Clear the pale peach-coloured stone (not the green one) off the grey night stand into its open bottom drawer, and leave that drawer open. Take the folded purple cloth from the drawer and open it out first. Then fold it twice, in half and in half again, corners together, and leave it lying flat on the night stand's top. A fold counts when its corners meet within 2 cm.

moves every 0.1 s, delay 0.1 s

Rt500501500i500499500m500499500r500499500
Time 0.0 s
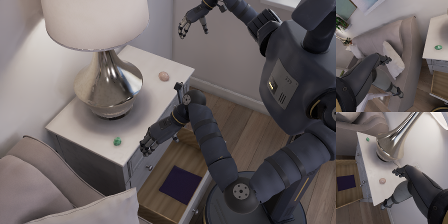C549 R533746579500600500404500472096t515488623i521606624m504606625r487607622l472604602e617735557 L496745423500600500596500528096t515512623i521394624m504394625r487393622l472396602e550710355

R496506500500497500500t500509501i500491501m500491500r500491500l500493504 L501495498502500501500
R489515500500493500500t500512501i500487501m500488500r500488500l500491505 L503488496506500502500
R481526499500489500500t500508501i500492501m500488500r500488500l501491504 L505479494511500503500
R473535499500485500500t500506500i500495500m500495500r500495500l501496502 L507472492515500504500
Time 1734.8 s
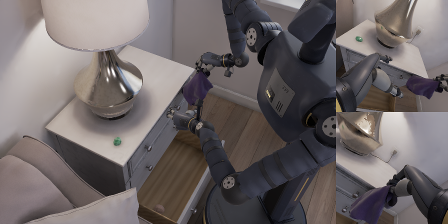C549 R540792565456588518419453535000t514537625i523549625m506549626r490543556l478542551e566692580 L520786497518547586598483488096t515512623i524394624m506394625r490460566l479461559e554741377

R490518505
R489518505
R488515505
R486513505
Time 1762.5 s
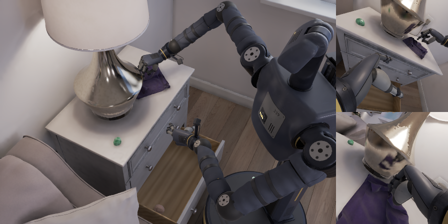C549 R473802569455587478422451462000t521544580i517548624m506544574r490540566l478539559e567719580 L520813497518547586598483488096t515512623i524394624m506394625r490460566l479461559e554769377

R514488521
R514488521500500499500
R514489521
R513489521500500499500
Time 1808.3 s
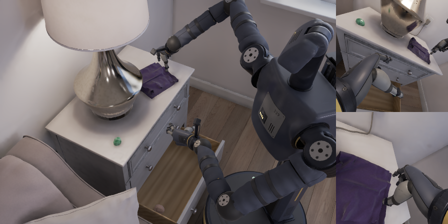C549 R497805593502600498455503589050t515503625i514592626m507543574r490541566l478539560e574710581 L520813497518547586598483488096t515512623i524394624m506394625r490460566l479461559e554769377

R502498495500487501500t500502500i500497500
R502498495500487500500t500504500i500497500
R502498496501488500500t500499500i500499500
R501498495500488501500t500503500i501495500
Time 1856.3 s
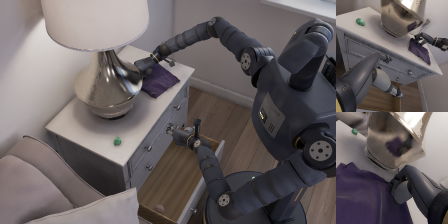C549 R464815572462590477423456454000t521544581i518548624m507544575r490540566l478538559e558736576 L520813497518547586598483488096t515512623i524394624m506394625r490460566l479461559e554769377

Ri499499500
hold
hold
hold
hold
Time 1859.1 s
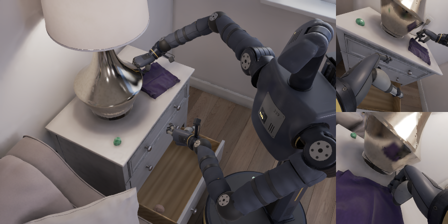C549 R464809572463590478423457453000t521544581i518546624m507544575r490540566l478538559e559730577 L520813497518547586598483488096t515512623i524394624m506394625r490460566l479461559e554769377

hold
R501499501
R508495504500502499500
R515490507501504498500
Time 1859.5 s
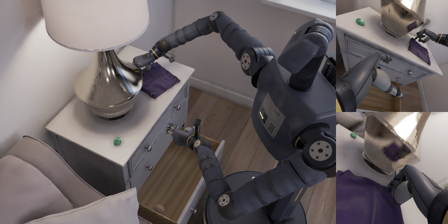C549 R465808572463590478423457453000t521544581i518547624m507544575r490540566l478538559e559729578 L520813497518547586598483488096t515512623i524394624m506394625r490460566l479461559e554769377

R521486509501504498500
R525485510501505498500
R526484511501506497500
R526484511501505497500
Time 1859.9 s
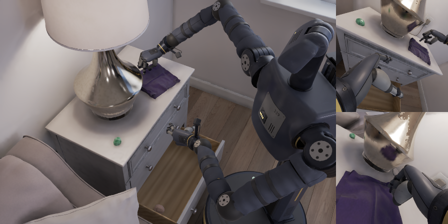C549 R475802577465592482418460459000t521544581i518547624m507544575r490540566l478538559e562715579 L520813497518547586598483488096t515512623i524394624m506394625r490460566l479461559e554769377

R525484511501505497500
R524485510501505498500
R519488508501504498500
R514491506501503498500
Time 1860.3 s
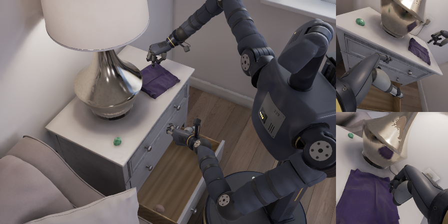C549 R485796582467593487413464465000t521544581i518547624m507544575r490540566l478538559e565700578 L520813497518547586598483488096t515512623i524394624m506394625r490460566l479461559e554769377

R507495504
R502499501
hold
hold
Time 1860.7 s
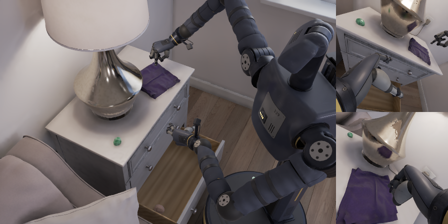C549 R488794583468594488412465467000t521544581i518547624m507544575r490540566l478538559e567696577 L520813497518547586598483488096t515512623i524394624m506394625r490460566l479461559e554769377

Ri499502501
Rt500500507i498510503
Rt498492528i497528504
Rt496468542i498545502
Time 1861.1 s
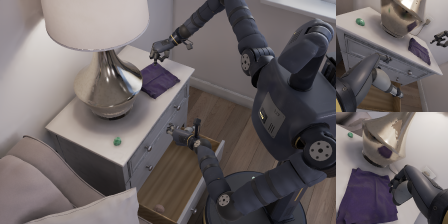C549 R488794583468594488412466466000t521544585i516553626m507544575r490540566l478538559e567696577 L520813497518547586598483488096t515512623i524394624m506394625r490460566l479461559e554769377

Rt495451533i499542498l501501500
Rt497454514i501531495
hold
Rt499489498
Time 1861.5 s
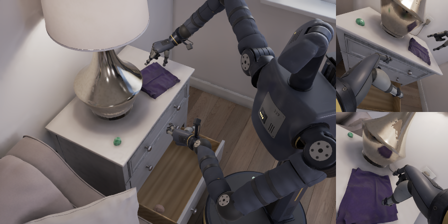C549 R488794583468594488412466466064t516494625i515602625m507544575r490540566l478539559e567696577 L520813497518547586598483488096t515512623i524394624m506394625r490460566l479461559e554769377

hold
R500499500500501500500t500506501i500497501
R501500501500504499500t500511501i499489502
R502501503500507497500t500507501
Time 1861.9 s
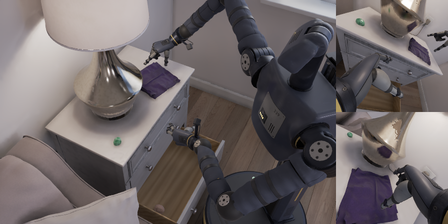C549 R488794583468594488412466468067t515492624i516604624m507544575r490540566l478539559e567696577 L520813497518547586598483488096t515512623i524394624m506394625r490460566l479461559e554769377

R502502504500510496500t500504500
R502502504500511496500t500503500m500500499
R503502504500512496500t500513501i501490501m500500497r500500498l501500499
R502501505501512496500t500503500i501498500m500499500r500501500l501500500
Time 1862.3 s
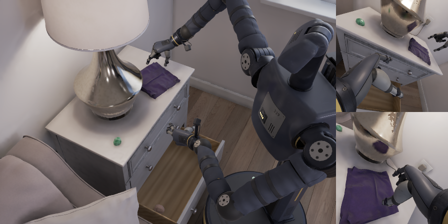C549 R489795585472596492406471482054t515500625i515594626m507544574r490540566l478539559e568694577 L520813497518547586598483488096t515512623i524394624m506394625r490460566l479461559e554769377

R502502505501512495500t500510500i501490500m500500498r500500498l500500499
R503502504500512495500t500494499i500505499m500500501r500500501l500500501
R502502504500512496500
R502501505501511496500
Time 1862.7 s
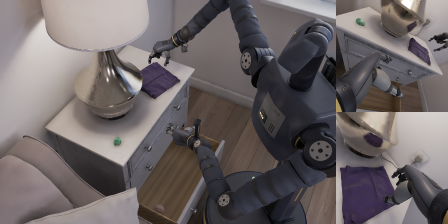C549 R490796587478597497403478500047t515505625i516589626m507544573r490540565l479539559e571693577 L520813497518547586598483488096t515512623i524394624m506394625r490460566l479461559e554769377

R503502505500511496500e503499500
R502502505500512496500e489492495
R502502504500512495500
R502502504500512495500
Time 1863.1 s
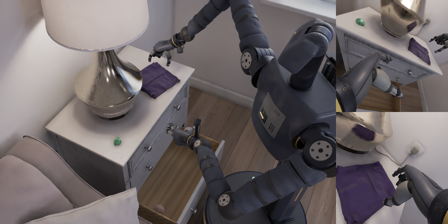C549 R492797589484599501403484517054t515500624i515594625m507544574r490540566l479539560e572692577 L520813497518547586598483488096t515512623i524394624m506394625r490460566l479461559e554769377

R502502505501512496500
R502503505500512497500
R502503505499513497500
R502503504499513498500
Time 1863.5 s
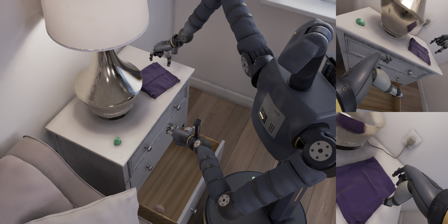C549 R493799592490599503407490535054t515500624i515594625m507544574r490540566l479539560e560686571 L520813497518547586598483488096t515512623i524394624m506394625r490460566l479461559e554769377

R501503504499512498500e473494483
R501503504499512498500e471495481
R501503504499513498500e472497481
R502503504499513499500e473498480
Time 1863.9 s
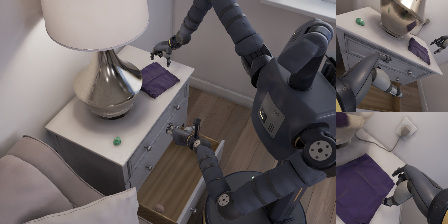C549 R494800593494600502415494552054t515500624i515594625m507544574r490540566l479539560e549683564 L520813497518547586598483488096t515512623i524394624m506394625r490460566l479461559e554769377

R502503504499512499500e474500480
R501503504499512498500e475502480
R501503504499512498500e476503480
R501503504499512498500e475505478
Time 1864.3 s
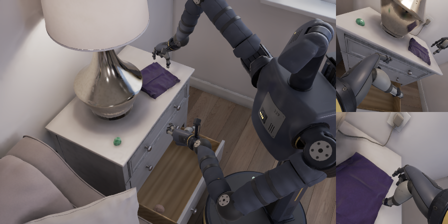C549 R494802595496600502426496568054t515500624i515594625m507544574r490540566l479539560e537683555 L520813497518547586598483488096t515512623i524394624m506394625r490460566l479461559e554769377

R502503504499513498500e475507476
R501504503499512498500e477508477
R501503503499510499500e482508482
R501501503500507499500
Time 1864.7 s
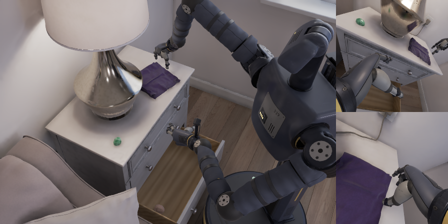C549 R495804597499600500440500580054t515500624i515594625m507544574r490540566l479539560e527686545 L520813497518547586598483488096t515512623i524394624m506394625r490460566l479461559e554769377

R501501502500504499500
R501500500
hold
hold
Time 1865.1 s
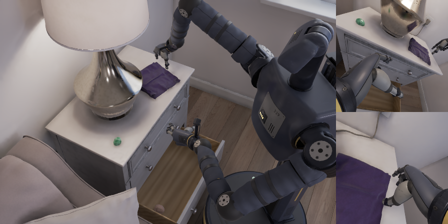C549 R495804597500600500444500583054t515500624i515594625m507544574r490540566l479539560e524687542 L520813497518547586598483488096t515512623i524394624m506394625r490460566l479461559e554769377

R500506501
R500512502500499499500
R500515501
R499515500
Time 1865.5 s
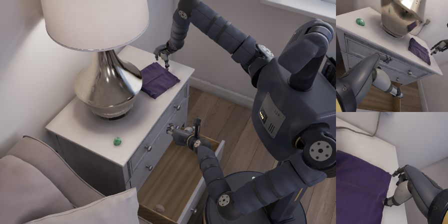C549 R495807598501600500444501583054t515500624i515594625m507544574r490540566l479539560e523689543 L520813497518547586598483488096t515512623i524394624m506394625r490460566l479461559e554769377

R500514500
R501511500
R501506500
hold
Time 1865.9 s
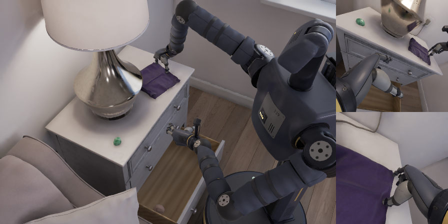C549 R495813598501600500444501583054t515500624i515594625m507544574r490540566l479539560e521695543 L520813497518547586598483488096t515512623i524394624m506394625r490460566l479461559e554769377

hold
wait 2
R500501500
R500503500
R500505500
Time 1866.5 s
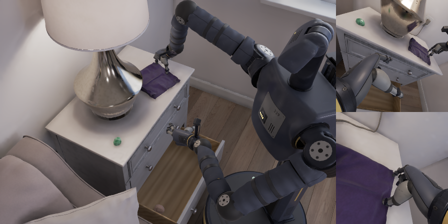C549 R495813598501600500444501583054t515500624i515594625m507544574r490540566l479539560e521696543 L520813497518547586598483488096t515512623i524394624m506394625r490460566l479461559e554769377

R500505500
R500505500
R500506499
hold
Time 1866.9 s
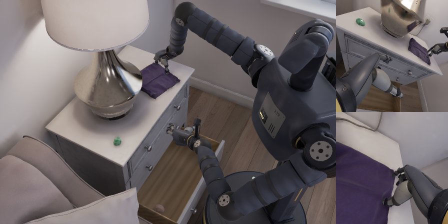C549 R495815598501600500444500583054t515499624i515593625m507544574r490540566l479539560e520697543 L520813497518547586598484488096t515512623i524394624m506394625r490460566l479461559e554769377

hold
hold
R501506500
hold
Rt501501501
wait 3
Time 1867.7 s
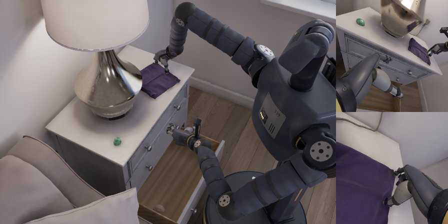C549 R495815598501600500444501583054t514500625i515594625m507544574r490540566l479539560e520698543 L520813497518547586598484488096t515512623i524394624m506394625r490460566l479461559e554769377

hold
Rt502501500
R501506500499501500500
R501506500498501499500
hold
R501507500
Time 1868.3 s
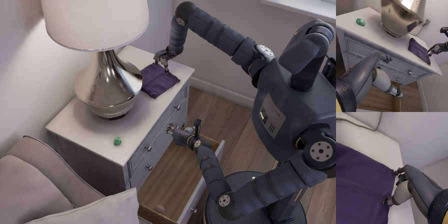C549 R495815598501600499444502583054t515500625i515594625m507544574r490540566l479539560e521697544 L520813497518547586598484488096t515512623i524394624m506394625r490460566l479461559e554769377

Rt501500500
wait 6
Ri501500501
hold
hold
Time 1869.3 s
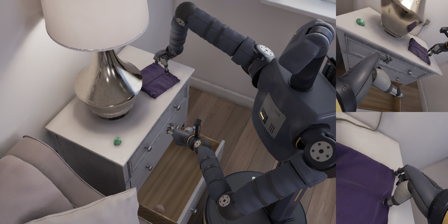C549 R495815598501600499444501583054t515500624i515594626m507544574r490540566l479539560e520697544 L521813497518547586598484488096t515512623i524394624m506394625r490460566l479461559e554769377

Ri501502500
Rt500505500i500498500l500500499
Rt500510501i500492501m500500497r500500497l500500498
Rt501514501i501487501l501500497
Rt501511501i501490501m500500497r500500497
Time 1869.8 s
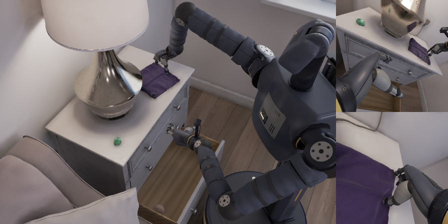C549 R495815598500600499444501583051t515503625i514593626m507544572r490540564l479539558e520698544 L520813497518547586598484488096t515512623i524394624m506394625r490460566l479461559e554769377

Rt501505500i501494500m500500497r500500497l501501497
Rt500501500i501498500m500500497r500500497
R502508500498500499500t500500499i501499500m500500497r500500497l500500498
Rr500501498l500500499
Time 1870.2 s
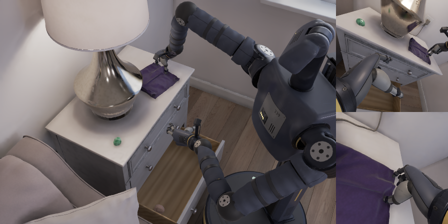C549 R495815598501600499444501583045t515507625i514590626m507544568r490540561l479540555e521697544 L520813497518547586598484488096t515512623i524394624m506394625r490460566l479461559e554769377

Rt500499500r500501500
R503508498498501498500t500496500i500502500m500500502r500500501l500500501
Rt500491500i500506500m500500505r500500504l500500503
R504507497t500489500i500508500m500500506r500499504l500500503
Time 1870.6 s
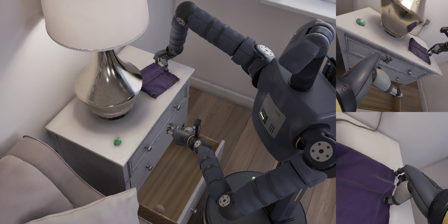C549 R495815597501600498444502583048t515505625i514592626m507544568r491541561l479540555e521697544 L520813497518547586598484488096t515512623i524394624m506394625r490460566l479461559e554769377

R504507498498500498500t500490500i501507500m500500505r500500504l500500503
Rt500493499i501505499
Ri502504499r500500502
Rt500501500i501501500l500499501
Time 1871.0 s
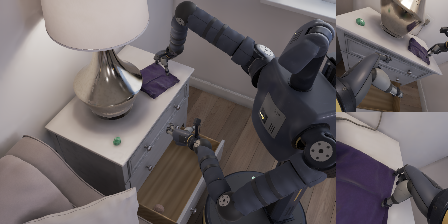C549 R496815597501600498444502583063t515493624i514598626m507544574r491540565l478540558e520697544 L521813497518547586598484488096t515512623i524394624m506394625r490460566l479461559e554769377

R501507500t501508501i501494501m500500498r499500499l500499500
Rt501509502m500500497r500500497l500500497
Rt500506501i500495501m500500497r500500497l501501497
Rt500503500m500500497r500500497
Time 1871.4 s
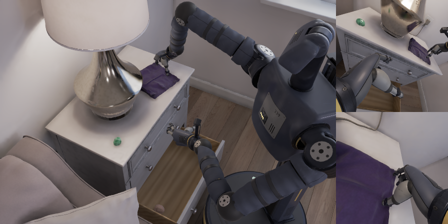C549 R496815597501600499444502583058t515498625i514598625m507544572r490540564l478539557e520697543 L520813497518547586598484488096t515512623i524394624m506394625r490460566l479461559e554769377

Rt500501500i501496501m500500497r500501498l500500499
Ri501497501
Rm499500500r500501500
Rt500499500i501498500m500500502r500500501l501500501
Rr500500502l501500502
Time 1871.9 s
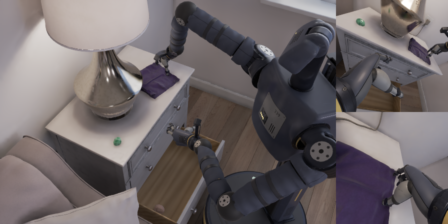C549 R496815597501600498444502583058t515498625i514599626m506544569r490541562l478540556e520697544 L520813497518547586598484488096t515512623i524394624m506394625r490460566l479461559e554769377

Rm500500502
Rr500500502
Rm500500501l500500501
Rm500500501
hold
Rm500500501
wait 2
Rt500499500i501499501r500499501l500500501
R503507498t500496500i501501501m500500501
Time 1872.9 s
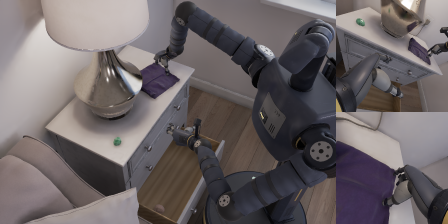C549 R496815597501600498444502583059t515498625i514599625m506544573r490541564l479540558e521697544 L520813497518547586598484488096t515512623i524394624m506394625r490460566l479461559e554769377

R503507497499500499500t500493499i501504500
R503507497t501493498i501504499m500500501r500500501
Rt501494498
Rt501494498i501503499
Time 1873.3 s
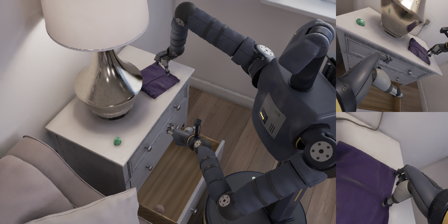C549 R496815596501600499444502583065t514493624i514602625m506544574r490540566l479540559e520697543 L520813497518547586598484488096t515512623i524394624m506394625r490460566l479461559e554769377

Ri502503499
hold
hold
R501506500
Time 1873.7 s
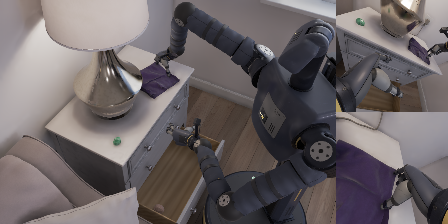C549 R496815596500600499444501583071t515488623i515603624m506544574r490540566l479540559e520697542 L520813497518547586598484488096t515512623i524394624m506394625r490460566l479461559e554769377

Rt500501500
Ri502503499
Rt500501500
Rt500502500
R501502500t501503500
R501495500t501505501
R500487501t500501502i501503499
R500482500t499499501i500502499
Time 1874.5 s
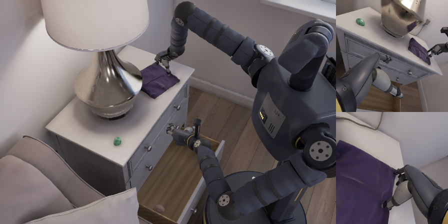C549 R497814596501600498444502583067t516492623i516603625m506544574r490540566l479540559e520696542 L520813497518547586598483488096t515512623i524394624m506394625r490460566l479461559e554769377

R501480499t499497500i499501499
R501481499
R500483500
R499485500
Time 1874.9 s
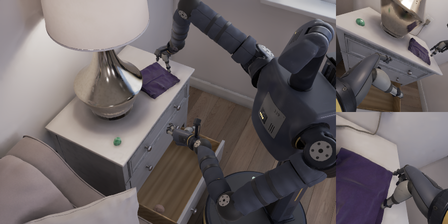C549 R497806596502600497444503583067t515490624i516600626m506544574r490540566l479540559e523688542 L520813497518547586598483488096t515512623i524394624m506394625r490460566l479461559e554769377

R500490500
R500496500
hold
R500500500
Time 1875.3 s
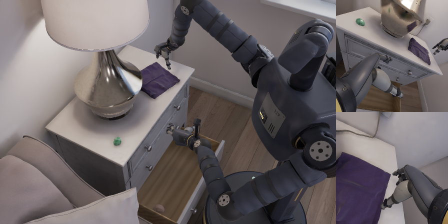C549 R497802596502600497444503583067t515489624i516600626m506544574r490540566l479540559e525684542 L520813497518547586598483488096t515512623i524394624m506394625r490460566l479461559e554769377

hold
R501500499500497500500
R502500497501494501500
R504499496501492503500e503498503
